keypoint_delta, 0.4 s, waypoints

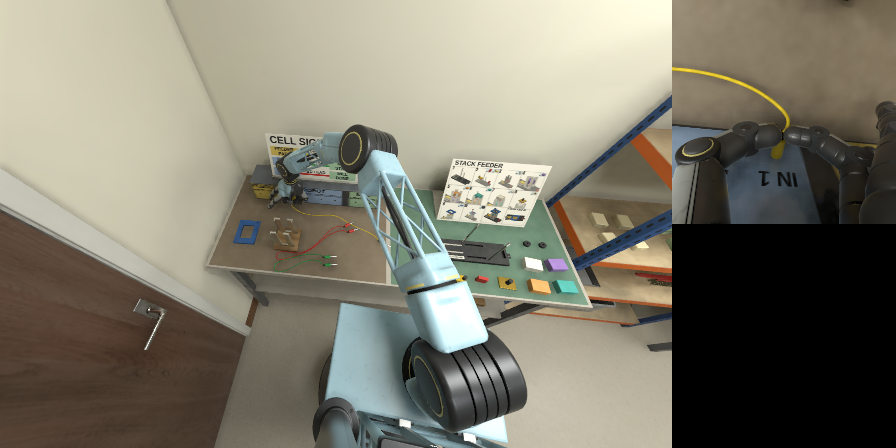R -220 967 761, -11 99 8, -99 -11 -4, 1, tips 0 -15 157, 30 109 169, 0 10 160, -30 109 169. Camera 1009, 0 84 55, 100 0 0

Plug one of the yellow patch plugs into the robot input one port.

R502500513495500500504501500t500503499i500507495m500496498r500508495
